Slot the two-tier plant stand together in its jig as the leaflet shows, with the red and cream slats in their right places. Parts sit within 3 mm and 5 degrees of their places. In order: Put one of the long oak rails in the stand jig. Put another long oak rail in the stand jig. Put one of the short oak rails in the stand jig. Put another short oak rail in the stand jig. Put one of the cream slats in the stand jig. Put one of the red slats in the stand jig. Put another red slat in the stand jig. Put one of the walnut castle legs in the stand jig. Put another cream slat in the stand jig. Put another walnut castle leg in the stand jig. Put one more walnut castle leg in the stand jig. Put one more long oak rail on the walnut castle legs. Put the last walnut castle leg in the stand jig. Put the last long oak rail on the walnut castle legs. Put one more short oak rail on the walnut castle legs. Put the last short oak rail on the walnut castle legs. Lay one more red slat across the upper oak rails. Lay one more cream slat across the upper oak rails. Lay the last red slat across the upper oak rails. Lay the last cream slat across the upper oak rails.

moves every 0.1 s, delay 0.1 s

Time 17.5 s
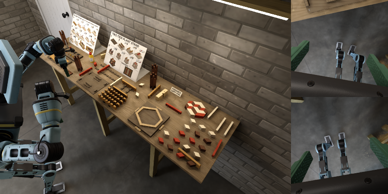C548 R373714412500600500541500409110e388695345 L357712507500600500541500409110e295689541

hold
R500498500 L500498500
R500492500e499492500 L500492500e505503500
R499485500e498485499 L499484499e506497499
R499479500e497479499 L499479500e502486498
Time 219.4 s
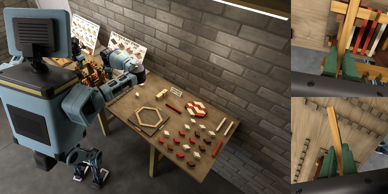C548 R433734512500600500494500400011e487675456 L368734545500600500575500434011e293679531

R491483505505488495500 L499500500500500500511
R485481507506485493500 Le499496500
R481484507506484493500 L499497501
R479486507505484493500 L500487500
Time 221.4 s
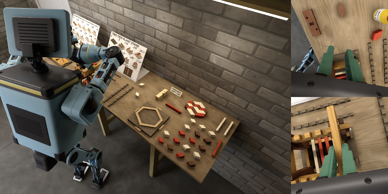C548 R399723526532587538575501434011e453661479 L348721581500600500594500535022e291673530

R500503500
R500506499
hold
hold
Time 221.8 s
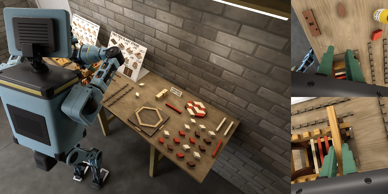C548 R399724526532587538575501434011e453662479 L348721581500600500594500535022e291673530

hold
R501502499
R501505499
R501509500
R500510500
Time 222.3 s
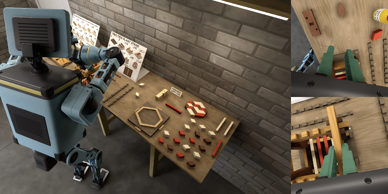C548 R399725526532587538575501434011e453662479 L348721581500600500594500534022e291673530

R500507500
hold
hold
R500507499
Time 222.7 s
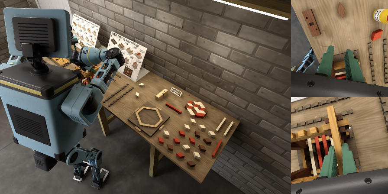C548 R400728526532587538575501434011e453664480 L348721581500600500594500534022e291673530

R500513499
R500516499
R501515499
R501510499
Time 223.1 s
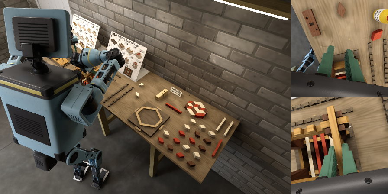C548 R400733526532587538575501434011e453666480 L348721581500600500594500534022e291673530

hold
hold
hold
R501502498499500500514
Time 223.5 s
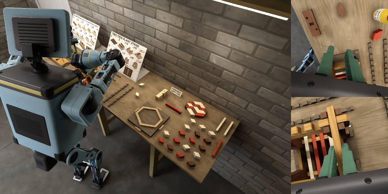C548 R400734526532587539575501434011e453667481 L348721581500600500594500534022e291673530

R501500497499500500511
R501498499
R500495500
R499488500
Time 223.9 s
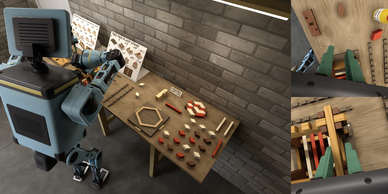C548 R400734525532587538575501434022e453667480 L348721581500600500594500534022e291673530

R502479499
R516479494500504503500
R532485489501509506500
R545492486501512508500
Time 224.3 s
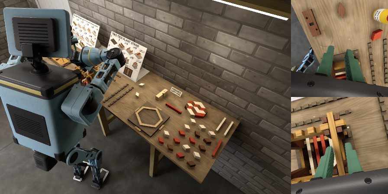C548 R402727524532587537574502433022e456663478 L347721581500600500594500534022e291673530

R550498484500513508500
R551501482500514508500
R550502481500514508500
R550504480500514508500e540506459
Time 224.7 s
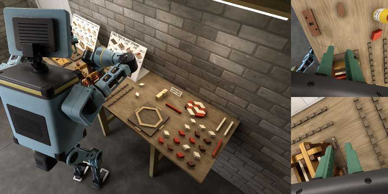C548 R423725517527590533559511420022e476665466 L348721581500600500594500534022e291673530

R549505481500513507500e536506457
R548504481499514507500e531507457
R547502482499514507500
R548505480499514507500
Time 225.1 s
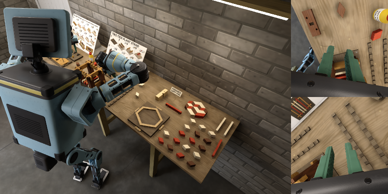C548 R444727509523593528540517410022e492667447 L348720581500600500594500534022e291672530

R549505480499514506500
R551506480499514506500
R552508480499514506500
R551508480499514506500
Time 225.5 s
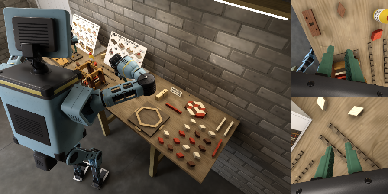C548 R465729501519596522519518403022e501672427 L348721581500600500594500534022e291673530

R549507480498515506500e506505464
R547507481498515506500
R547507482498514505500
R548508481498514505500
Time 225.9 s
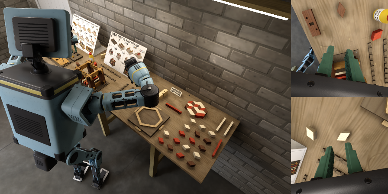C548 R486732492513598516496517402022e504676411 L348721581500600500594500534022e291673530

R548508480498515505500
R548508480498515504500
R549509481497515504500
R550510481497515504500
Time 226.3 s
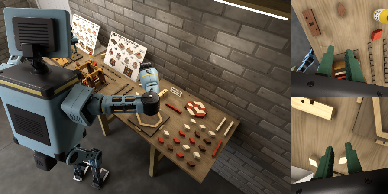C548 R507736484509599511473513405022e505678401 L348721581500600500594500534022e291673530

R550511481497514504500
R548512480497514504500
R545512481497514503500e500499503
R542513484497513502500
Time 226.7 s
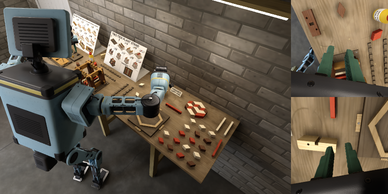C548 R528740476504600505453506412022e505680399 L348721581500600500594500534022e291673530

R536513488498511502500
R526515491498509502500
R518513493498506501500
R509507497499503500500
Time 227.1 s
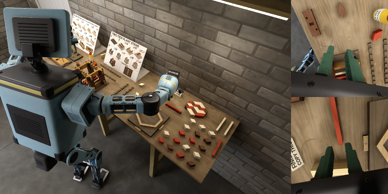C548 R544746470500600501438501421022e505680403 L348721581500600500594500534022e291673530

R503502499
hold
hold
R502510496
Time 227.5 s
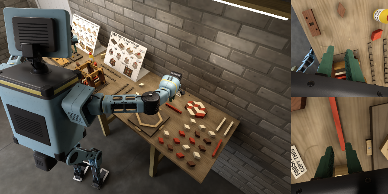C548 R546748469500600500436500423022e505681405 L348721581500600500594500534022e291673530

R504520493500501500500
R505526493
R505526496
R502525499
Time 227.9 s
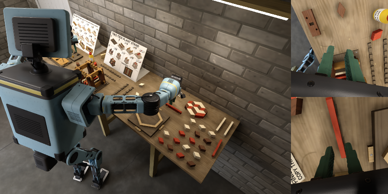C548 R547755467500600500435500424022e505683405 L348721581500600500594500534022e291673530

R500522500
R500517500
R501513500
R500508500
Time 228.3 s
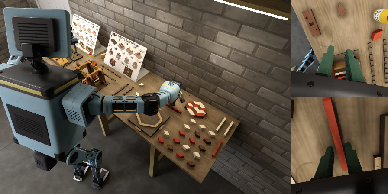C548 R548765466500600500435500424022e505686407 L348721581500600500594500534022e291673530

hold
hold
hold
R500499500500500500478
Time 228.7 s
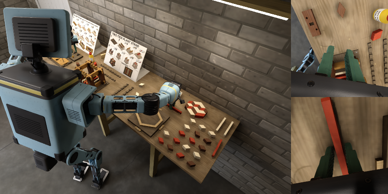C548 R548767466500600500435500424022e505687408 L348721581500600500594500534022e291673530

hold
R500500500
hold
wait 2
R500488499
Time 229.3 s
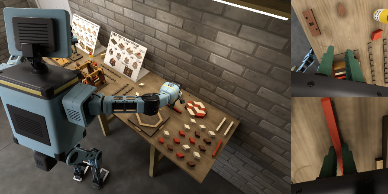C548 R548766466500600500435500424011e505687408 L348721581500600500594500534022e291673530

R499474499
R492463503500496500500
R482461507500491500500
R469464511500488500500e500487487
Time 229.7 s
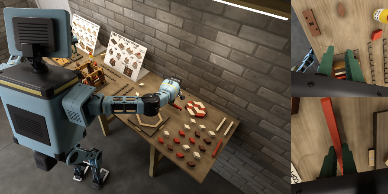C548 R546755467500600500439500421011e505684404 L348721581500600500594500534022e291673530

R459469514500486500500
R454475516499486500500
R451480518499486501500
R450483519500486501500
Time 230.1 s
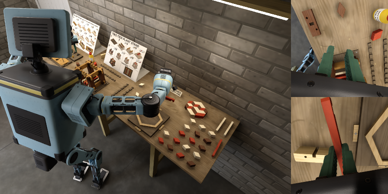C548 R528742473501600500456500410011e505680400 L348721581500600500594500534022e291673530

R450484520500486501500
R450484520500486501500
R451485520500486501500e500492518
R451487521500486500500e499490523
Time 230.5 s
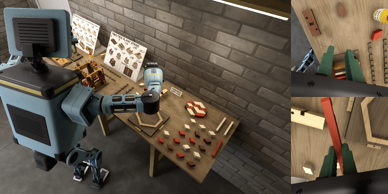C548 R507735481500600500475500403011e505678403 L348721581500600500594500534022e291673530

R450490521500486500500
R449492521500486500500
R448494520500486501500
R448492521500486501500
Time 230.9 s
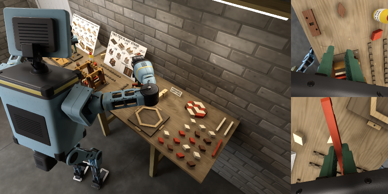C548 R485731490501600500496500400011e504675414 L348721581500600500594500534022e291673530

R449490522500486501500e491491538
R450490522500486500500e489488538
R450491520500487500500
R450493520500487500500
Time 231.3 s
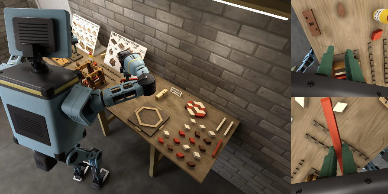C548 R463727499501600500517500401011e500671430 L348721581500600500594500534022e291673530

R450494520500486500500
R449494521500486501500
R448494521500486501500e474492540
R449494522500486500500e470491540
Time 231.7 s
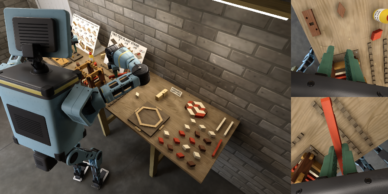C548 R441724508500600500537500407011e492669447 L348721581500600500594500534022e291673530

R450494522501486500500e468493538
R450496521501486500500e466497536
R451497520500486500500e465499533
R450499520500486500500e461499532
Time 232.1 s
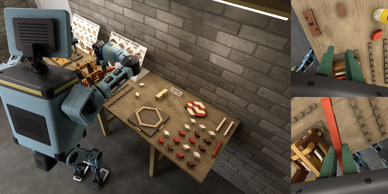C548 R419722517501600500556500417011e478666464 L348721581500600500594500534022e291673530

R449501520500487501500e459501530
R452501518501488501500e461501525
R458503515501490500500
R468506511501492500500
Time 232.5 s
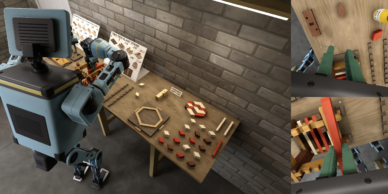C548 R398723525500600500570500429011e461666477 L348721581500600500594500535022e291673530

R478508508500494500500
R489506505500496500500
hold
hold
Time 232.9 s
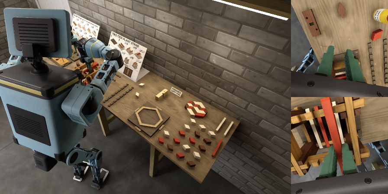C548 R390725528501600500576500435011e451668481 L348721581500600500594500534022e291673530

hold
hold
R500503499
R501507499
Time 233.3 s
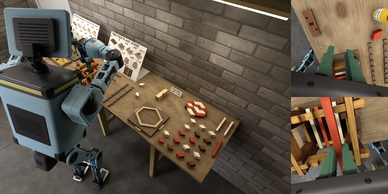C548 R390725528500600500576500435011e451668481 L348721581500600500594500534022e291673530

R501511498
R500511498
R500507499
hold
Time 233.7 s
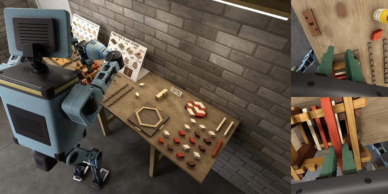C548 R390730528500600500576500435011e452670481 L348721581500600500594500534022e291673530

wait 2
R499503501
R499505502
R499507501
R500508500
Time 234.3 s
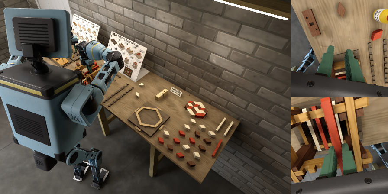C548 R390731528500600500576500435011e452671482 L348721581500600500594500534022e291673530

R500509500
R500508500
R500505500
hold
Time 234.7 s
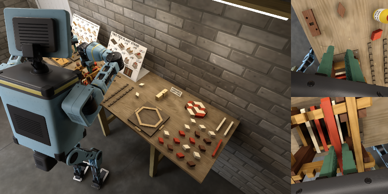C548 R390734528500600500576500435011e452672482 L348721581500600500594500534022e291673530

hold
hold
R500503499500500500514
R500502499500500500506
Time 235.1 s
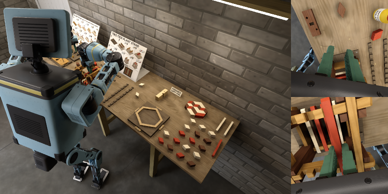C548 R390734528500600500576500434011e452672482 L348721581500600500594500534022e291673530

R500501500
R500496500
R499487499
R501478498
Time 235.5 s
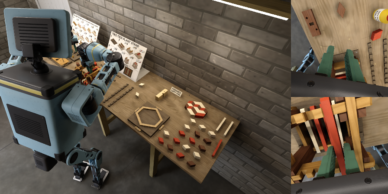C548 R390733528500600500576500435017e452673482 L348721581500600500594500534022e291673530

R511471496500497500500
R523472492500493500500
R537482488500491500500
R546496485499491500500
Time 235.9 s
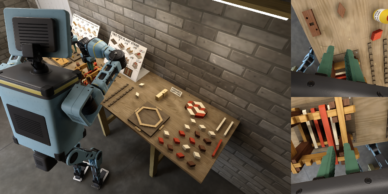C548 R397722525500600501580500440017e457667479 L348721581500600500594500534022e291673530

R549507484499491500500e541503474
R547514483500491500500e538505473
R544520484500491500500
R542525485499491500500
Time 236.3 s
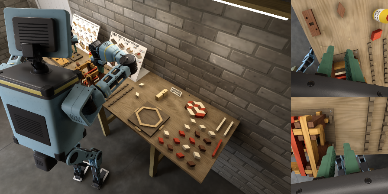C548 R417725518500600501587500451017e473668468 L348721581500600500594500534022e291673530

R537529486499492500500
R530531487500493500500
R520531490500493500500
R510527495500494500500
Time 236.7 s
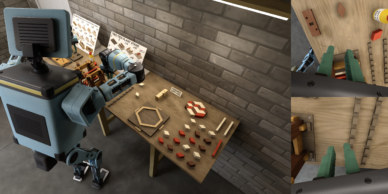C548 R432738512499600500592501462017e485675458 L348721581500600500594500534022e291673530

R504517498
hold
hold
hold
B500499498
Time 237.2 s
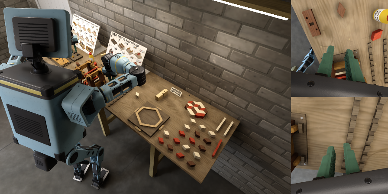C548 R434744512500600500594500465017e487679456 L348721581500600500594500534022e291673530

B501496493
B501493486
B501488478
B502484470
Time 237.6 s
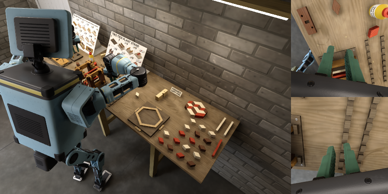C548 R438744509500600500593500463017e489679453 L354721581500600500595500532022e294673531

B502480463
B502477456
B503474450
B503472445
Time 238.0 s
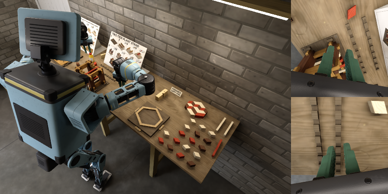C548 R457744497500600500588500452017e500679437 L382721578500600500598500520022e315673535

B503469440
B503466436
B503464432
B502463429
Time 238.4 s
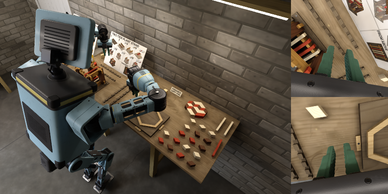C548 R483744473500600500577500437017e514679408 L425721567500600500600500502022e349673538

B502462427
B503461426
B503461425
B503461426
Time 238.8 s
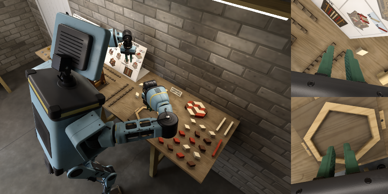C548 R508744439500600500562500421017e524679369 L472721544500600500598500480022e391673531

B503462427
B503463429
B503464431
B503466435
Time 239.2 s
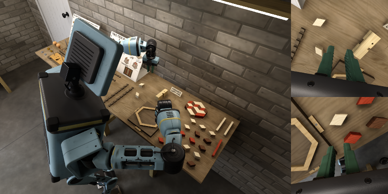C548 R525744401500600500543501410017e525679329 L512721511499600500591501460022e431673517

B502469440
B502471445
B503474450
B503477456
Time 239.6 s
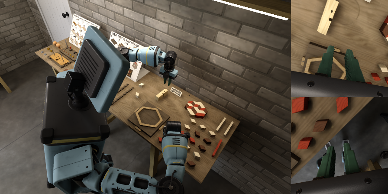C548 R532744368500600501527501404017e519679296 L539721479499600500583501444022e461673497

B502481463
B502484470
B501488478
B501492485
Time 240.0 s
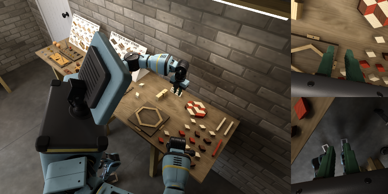C548 R534744348500600501516501401017e513679276 L552721457499600500577501436022e478673483

B501497493
B503498498
B510494500
B520487500
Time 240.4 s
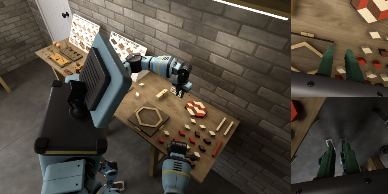C548 R534743345500600500514500401017e511679271 L554721454500600500575500434022e482673479

B530480500
B538475500
B545471500
B550468500
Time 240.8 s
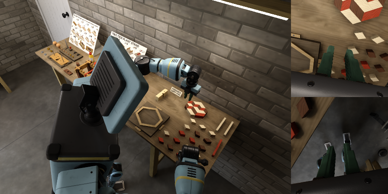C548 R549744338500600500514500401017e524679266 L569721446500600500575500434022e495673473

B553466500
B555465500
B555464500
B554465500
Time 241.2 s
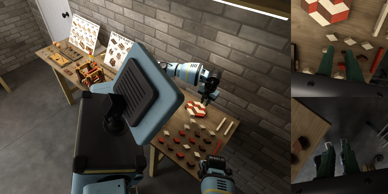C548 R574744326500600500514500401017e548679255 L595721435500600500575500434022e519673462

B550468500
B545471500
B538475500
B531480500
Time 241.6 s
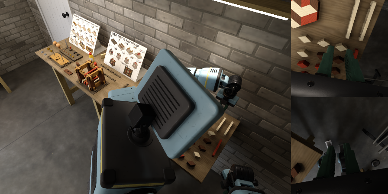C548 R598744316500600500514500401017e572679244 L618721425499600500575501434022e543673452

B522486500
B513492500
hold
hold
